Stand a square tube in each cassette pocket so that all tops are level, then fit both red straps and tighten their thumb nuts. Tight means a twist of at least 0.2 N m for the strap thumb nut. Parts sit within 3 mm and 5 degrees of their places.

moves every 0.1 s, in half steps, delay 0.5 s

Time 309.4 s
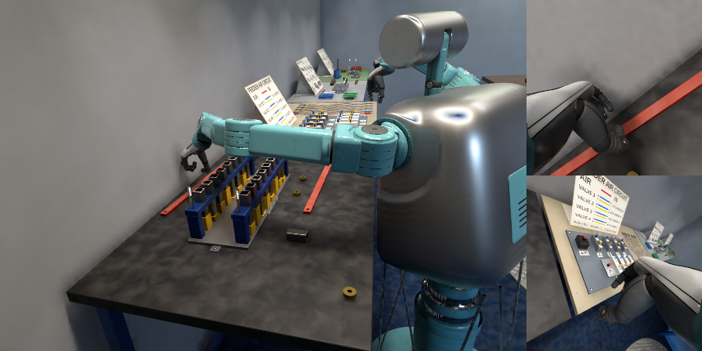C523 R605571585500600499474501596028t515517624i515576626m506544574e674560563 L431614529505599513594500466019t516477606i517430607m506456574e483560448

L500506500
L502516501
L502526501
L502536501
L501540498502502501500
L501542498t500499500
L501538498t501495500i500505501
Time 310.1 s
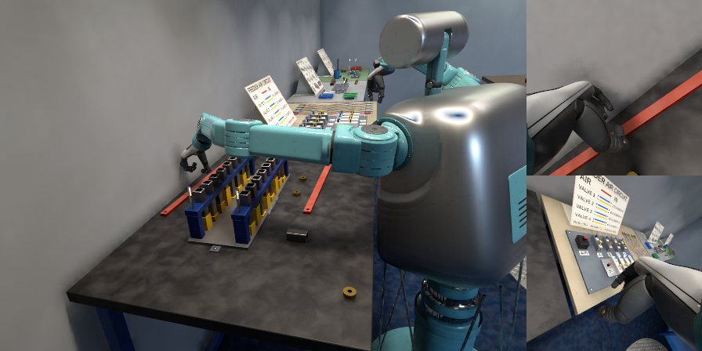C523 R605571585500600499474501596028t515517624i515576626m506544574e674560563 L431615529505599513594500466020t516478607i517428607m506456574e483561448

L500530500
L500518500i501505500
L500508500i501506500
Lt500499500i501506500
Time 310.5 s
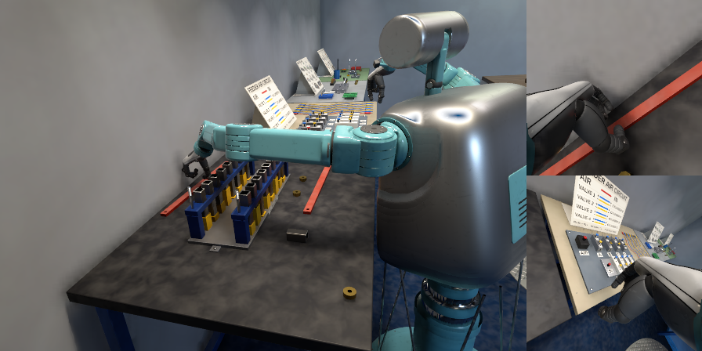C523 R605571585500600499474501596028t515517624i515576626m506544574e674560563 L431622529505599513594500466020t516478607i517428607m506456574e483564448

Lt500498500i500505500
Lt500497500i500501500
L500502500t500499499i500502498
Lt500496498i501506497m500500498
